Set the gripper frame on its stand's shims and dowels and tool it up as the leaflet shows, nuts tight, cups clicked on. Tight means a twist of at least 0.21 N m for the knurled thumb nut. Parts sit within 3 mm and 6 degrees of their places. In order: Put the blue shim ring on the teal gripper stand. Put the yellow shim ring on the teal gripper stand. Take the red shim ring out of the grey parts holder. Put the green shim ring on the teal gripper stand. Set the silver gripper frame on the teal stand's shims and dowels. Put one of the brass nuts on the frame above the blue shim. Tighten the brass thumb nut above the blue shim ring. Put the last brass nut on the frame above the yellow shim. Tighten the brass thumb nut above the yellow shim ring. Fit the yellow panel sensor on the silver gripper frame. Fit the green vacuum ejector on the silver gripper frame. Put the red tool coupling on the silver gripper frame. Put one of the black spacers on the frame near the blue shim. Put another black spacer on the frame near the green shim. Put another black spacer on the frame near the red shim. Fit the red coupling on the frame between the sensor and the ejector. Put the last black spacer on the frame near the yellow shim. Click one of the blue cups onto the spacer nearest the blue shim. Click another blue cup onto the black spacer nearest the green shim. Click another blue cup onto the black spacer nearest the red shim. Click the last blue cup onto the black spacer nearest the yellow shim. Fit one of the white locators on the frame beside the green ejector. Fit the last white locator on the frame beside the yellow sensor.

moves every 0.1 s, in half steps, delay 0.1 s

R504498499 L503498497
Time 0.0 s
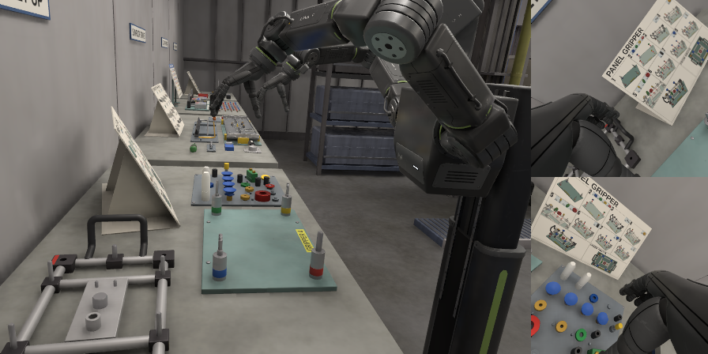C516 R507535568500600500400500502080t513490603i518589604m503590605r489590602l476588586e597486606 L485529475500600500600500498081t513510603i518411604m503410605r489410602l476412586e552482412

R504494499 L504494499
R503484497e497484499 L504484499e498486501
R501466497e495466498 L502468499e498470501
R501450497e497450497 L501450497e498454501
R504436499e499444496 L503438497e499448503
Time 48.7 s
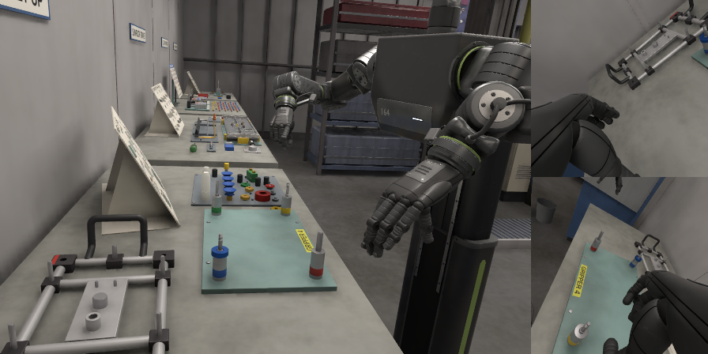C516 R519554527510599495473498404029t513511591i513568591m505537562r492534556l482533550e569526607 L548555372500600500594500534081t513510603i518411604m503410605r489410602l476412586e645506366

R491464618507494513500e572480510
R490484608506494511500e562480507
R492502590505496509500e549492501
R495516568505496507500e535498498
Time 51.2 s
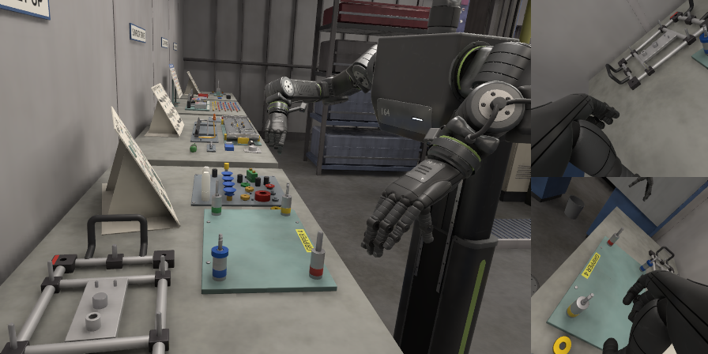C516 R514564530500600498495498400028t513511591i513568591m505537562r492534556l482533550e564521608 L548555372500600500594500534081t513510603i518411604m503410605r489410602l476412586e645506366

R503528501500530500500t501501500i500499500
R502538499500538500500
R502542499500542500500
R503544501500544500500
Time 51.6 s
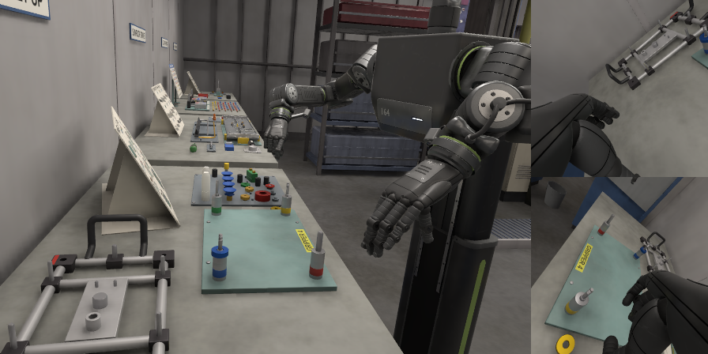C516 R514569530500600499478499403026t513513591i513566591m505537562r492534555l482533550e568523607 L548555372500600500594500534081t513510603i518411604m503410605r489410602l476412586e645506366

R503544501500546500500r500500501
R503546501500546500500
R502546499501546502500
R502544499501544502500
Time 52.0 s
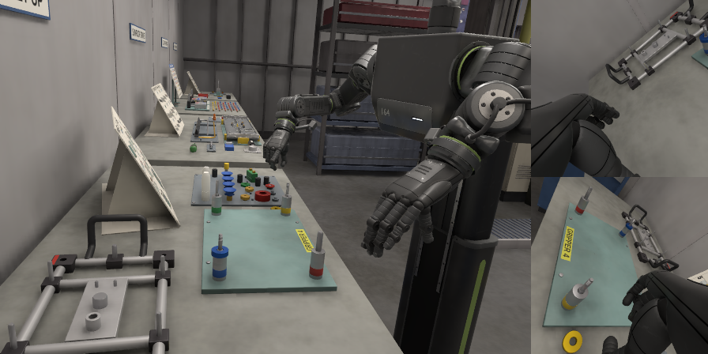C516 R514578530500600499449499414027t514512591i513566591m505537562r492534556l482533550e576530605 L548555372500600500594500534081t513510603i518411604m503410605r489410602l476412586e645506366

R502544499501544502500
R503544501500544500500
R503544501500546500500
R503544501500546500500
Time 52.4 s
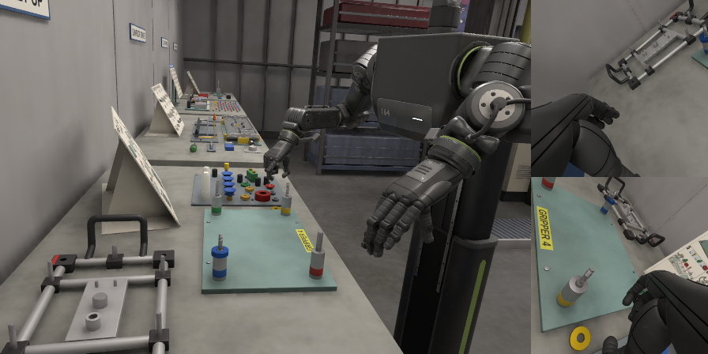C516 R515586530500600499428499431027t514512591i513566591m505537562r492534556l482533550e584540599 L548555372500600500594500534081t513510603i518411604m503410605r489410602l476412586e645506366

R502544499501544502500
R502544499501544502500
R502544499501544502500
R502544499500544500500
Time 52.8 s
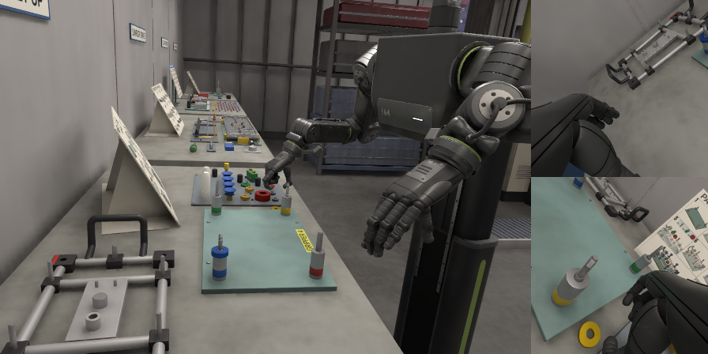C516 R515593530499600499414499450027t514512591i513566591m505537562r492534556l482533550e591549592 L548555372500600500594500534081t513510603i518411604m503410605r489410602l476412586e645506366

R502544499500544500500
R500540500500540500500
R503532501500530500500
R501522502
